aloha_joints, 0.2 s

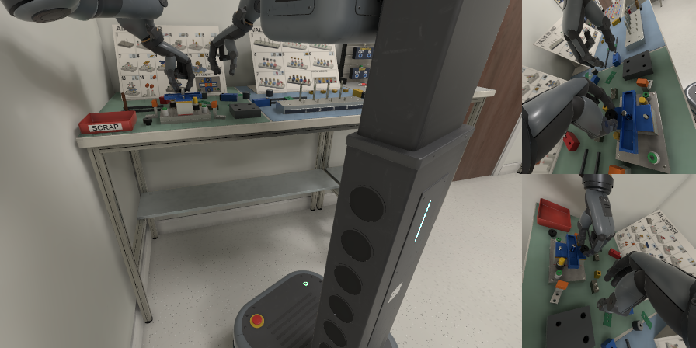R joints 93 60 -98 111 -116 43 -122, 508 -28 988, 0 0 -100, 88 47 0, 36, tips 17 20 124, 26 73 125, 6 73 125, -13 40 66. L joints 47 55 -51 103 92 -60 -37, 554 106 942, 0 1 -100, -14 99 1, 6, tips 17 -32 123, 25 -66 124, 6 -44 71, -13 -40 63. Torso joints 711. Base. Camera -278 454 1104, 68 -55 -48, -63 -78 1
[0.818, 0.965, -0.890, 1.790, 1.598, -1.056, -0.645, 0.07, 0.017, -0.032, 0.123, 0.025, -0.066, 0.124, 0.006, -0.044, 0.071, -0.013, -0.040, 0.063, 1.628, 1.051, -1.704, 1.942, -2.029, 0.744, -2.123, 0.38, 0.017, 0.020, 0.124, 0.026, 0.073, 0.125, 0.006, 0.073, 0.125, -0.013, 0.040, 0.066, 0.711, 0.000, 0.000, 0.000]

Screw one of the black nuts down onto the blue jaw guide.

[0.932, 0.817, -0.885, 1.530, 1.813, -1.364, -1.187, 0.00, 0.018, -0.044, 0.119, 0.024, -0.054, 0.120, 0.006, -0.044, 0.068, -0.013, -0.040, 0.060, 1.627, 1.052, -1.704, 1.940, -2.026, 0.742, -2.127, 0.38, 0.017, 0.021, 0.124, 0.026, 0.073, 0.125, 0.006, 0.074, 0.125, -0.013, 0.040, 0.066, 0.711, 0.000, 0.000, 0.000]
